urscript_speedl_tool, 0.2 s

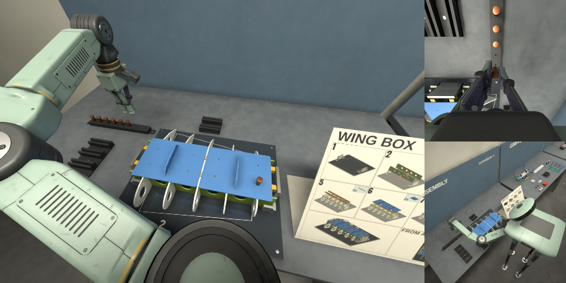R -311 370 496, 0 100 0, 20 0 98, 12. Base. Head 0 49. Camera 482, 0 75 66, 100 0 0

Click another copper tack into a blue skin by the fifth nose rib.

speedl(in_tool([-0.186, -0.050, -0.059, 0.00, 0.00, 0.00]), a=5)
rq_move(255)
set_base([0.000, 0.000, 0.00])
set_head([0.00, 0.00])
